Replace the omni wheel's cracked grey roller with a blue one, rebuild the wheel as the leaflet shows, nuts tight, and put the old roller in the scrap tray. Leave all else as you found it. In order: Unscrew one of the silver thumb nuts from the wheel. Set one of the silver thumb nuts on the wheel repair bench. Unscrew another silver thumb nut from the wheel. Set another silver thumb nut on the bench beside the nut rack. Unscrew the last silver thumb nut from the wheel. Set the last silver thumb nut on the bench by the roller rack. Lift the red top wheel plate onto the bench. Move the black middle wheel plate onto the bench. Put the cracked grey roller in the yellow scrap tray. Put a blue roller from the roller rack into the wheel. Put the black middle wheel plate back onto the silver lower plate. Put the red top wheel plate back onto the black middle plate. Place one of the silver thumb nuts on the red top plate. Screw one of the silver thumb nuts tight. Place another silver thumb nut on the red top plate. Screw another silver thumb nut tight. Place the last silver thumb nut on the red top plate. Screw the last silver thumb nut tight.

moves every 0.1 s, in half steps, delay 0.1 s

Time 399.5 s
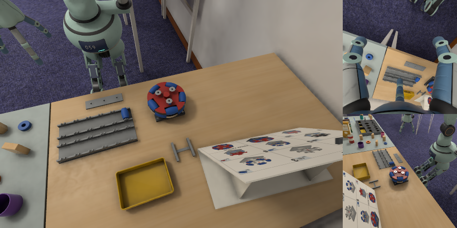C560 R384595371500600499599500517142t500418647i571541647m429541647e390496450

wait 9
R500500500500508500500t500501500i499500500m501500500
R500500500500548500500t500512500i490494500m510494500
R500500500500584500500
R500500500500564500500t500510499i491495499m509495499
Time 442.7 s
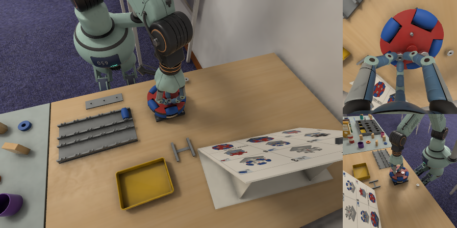C560 R502620337500600500563500578015t500485646i514508646m487509647e450518394

R500506498502378500500
R500506498500378500500i499497500m502498499
R500504500500388500500
R500498500500426500500
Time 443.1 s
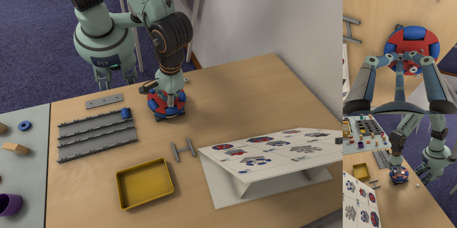C560 R502619337500600500479500598015t500485646i514507647m486507647e450518394

R500492500500480500500t500499500i500499499m502500498
R500492500500544500500
R500494500500594500500t500498500i501501499m500501499
R500498500500616500500i501502500m498501501
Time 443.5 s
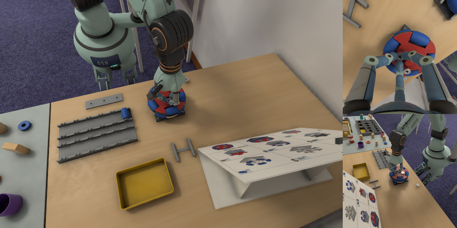C560 R502618337500600500463500593013t500485646i513506646m488507646e450518394

R500500500500620500500t500499500m498501501
R500500500500620502500i501502501
R500500500500622502500i500501500
R500500500499620502500t500504498i494497497m505497497
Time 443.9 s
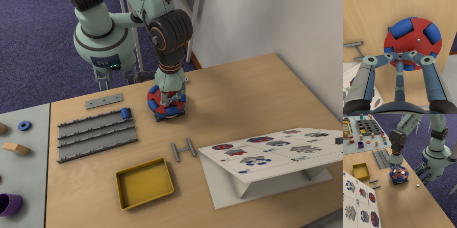C560 R502618337500600500547500588017t500483646i514508646m486508646e449517394

R500500500498620500500t500501500i499500500m500501500
R500500500500618500500t500505498i493496497m507496497
R500500500500620500500t500510495i488493493m512493493
R500500500500622502500t500514493i483490489m518490489
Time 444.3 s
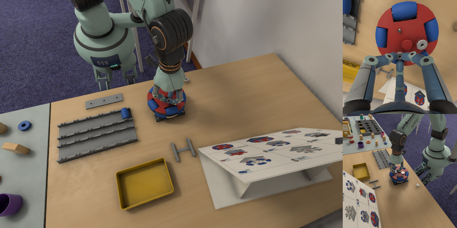C560 R502618337500600500598500518011t500486646i511507645m488507645e449517394

R500500500500620502500t500498502i502501502m498501502
R500500500500620500500t500493504i507505505m493505505
R500500500500620500500
R500500500500620500500i505503502
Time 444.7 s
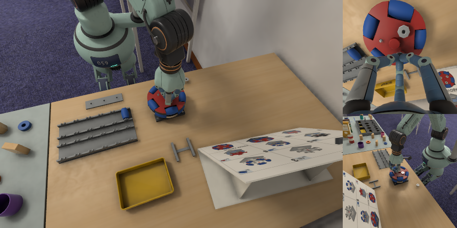C560 R502618337500600500575500434005t500488645i508504644m491504644e450517394

R500500500498620500500
R500500500499622502500
R500500500500618502500
R500500500500620500500
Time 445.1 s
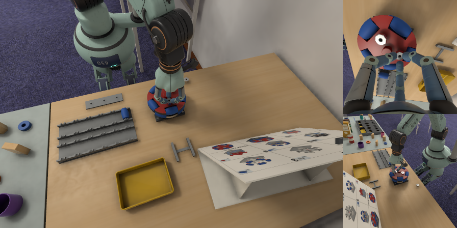C560 R502618337500600500495500400014t500485647i513507646m487507647e450517394

R500500500500622500500
R500500500498620500500
R500500500498620500500
R500500502500622500500
